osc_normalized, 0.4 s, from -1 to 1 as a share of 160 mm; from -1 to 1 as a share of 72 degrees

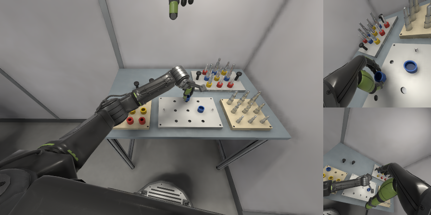R 424 41 495, 0 0 -100, 100 0 0, 96, tips 15 -12 123, 21 106 124, 4 106 125, -13 107 122, -28 104 102. L 600 -43 63, 1 -1 -100, -90 44 -1, 27, tips 15 -24 124, 24 -66 126, 6 -65 125, -10 -43 56, -22 -42 51. Base. Camera 99 14 551, 62 12 -77, 18 -98 0

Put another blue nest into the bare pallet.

[0.000, 0.000, 0.000, 0.000, 0.000, 0.000, -1.00, 0.000, 0.000, 0.000, 0.000, 0.000, 0.000, 0.000, 0.000, 0.000, 0.000, 0.000, 0.000, 0.000, 0.000, 0.000, 0.001, -0.001, -0.053, 0.000, 0.000, 0.000, 0.75, 0.000, 0.000, 0.000, 0.000, 0.000, 0.000, 0.000, 0.000, 0.000, 0.000, 0.000, 0.000, 0.000, 0.000, 0.000, 0.000, 0.000, 0.000]
